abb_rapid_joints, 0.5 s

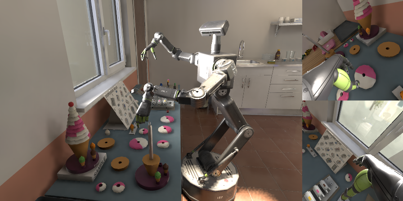R joints 93 69 -53 98 90 -91 27, 472 -345 442, -1 18 -98, 100 10 1, 96, tips 15 -12 123, 21 106 124, 4 106 125, -13 107 122, -28 104 102. L joints 64 34 -64 78 29 -97 103, 610 296 136, 11 -5 -99, -41 -91 0, 24, tips 15 -20 125, 15 -74 125, 6 -43 74, -10 -40 66, -21 -39 60. Torso joints 446. Base. Camera 634 1272 648, -9 -93 -35, -99 11 -4
T_ROB_R: MoveAbsJ [93.0,68.9,-52.7,98.2,89.7,-91.3,27.4], vmax, fine, tool0;
T_ROB_R: g_MoveTo 96.0;
T_ROB_R: Set_thumb [15.0,-12.1,123.1];
T_ROB_R: Set_index [21.1,105.7,124.2];
T_ROB_R: Set_middle [4.0,106.4,125.3];
T_ROB_R: Set_ring [-12.5,106.8,121.6];
T_ROB_R: Set_little [-28.2,104.4,102.2];
T_ROB_L: MoveAbsJ [63.7,34.3,-64.2,78.3,29.3,-96.8,102.5], vmax, fine, tool0;
T_ROB_L: g_MoveTo 23.9;
T_ROB_L: Set_thumb [14.8,-19.6,124.6];
T_ROB_L: Set_index [15.1,-74.0,125.3];
T_ROB_L: Set_middle [5.9,-43.0,73.8];
T_ROB_L: Set_ring [-9.9,-40.3,66.0];
T_ROB_L: Set_little [-21.1,-39.4,59.8];
Set_torso [446.2];
Set_base [0.0,0.0,0.0];

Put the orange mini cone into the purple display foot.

T_ROB_R: MoveAbsJ [93.1,68.8,-52.6,98.2,89.8,-91.4,27.5], vmax, fine, tool0;
T_ROB_R: Set_thumb [14.9,-12.0,123.1];
T_ROB_R: Set_index [21.1,105.6,124.2];
T_ROB_R: Set_middle [3.9,106.3,125.3];
T_ROB_R: Set_ring [-12.6,106.7,121.6];
T_ROB_R: Set_little [-28.2,104.3,102.2];
T_ROB_L: MoveAbsJ [68.2,17.3,-67.2,66.0,26.8,-98.2,104.7], vmax, fine, tool0;
T_ROB_L: g_MoveTo 24.1;
T_ROB_L: Set_thumb [14.9,-19.0,124.6];
T_ROB_L: Set_index [14.9,-73.5,125.3];
T_ROB_L: Set_middle [5.8,-43.2,74.1];
T_ROB_L: Set_ring [-9.9,-40.2,65.3];
T_ROB_L: Set_little [-21.7,-39.5,59.3];
Set_base [-0.1,-0.1,0.0];
